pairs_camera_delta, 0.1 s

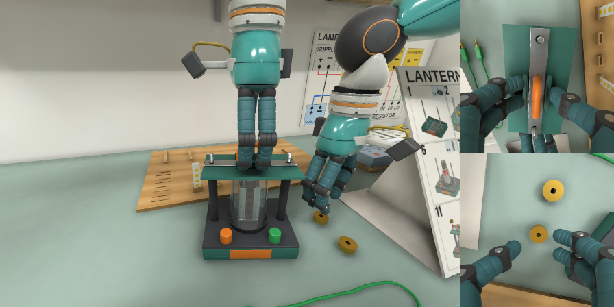R 171 76 322, 0 91 41, -83 23 -51, 34, tips 0 -26 145, 12 25 147, -12 25 146. L 29 1 264, 0 91 41, -1 -41 91, 24, tips 0 20 144, 12 -21 145, -12 -21 145. Base. Head -16 24. Camera 1078, 0 -91 -41

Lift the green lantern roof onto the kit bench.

R: position x=+0 y=+0 z=+0 thumb thumb_x=+0 thumb_y=+1 thumb_z=+0 index index_x=+0 index_y=-1 index_z=+0 middle middle_x=+0 middle_y=+0 middle_z=+0 | L: position x=+0 y=-6 z=-3 rotation rx=+0.1 ry=+0.0 rz=+0.0 grip=-15 thumb thumb_x=+0 thumb_y=-21 thumb_z=-9 index index_x=+0 index_y=+15 index_z=-5 middle middle_x=+0 middle_y=+15 middle_z=-5 | head pan=+0.1 tilt=+0.0
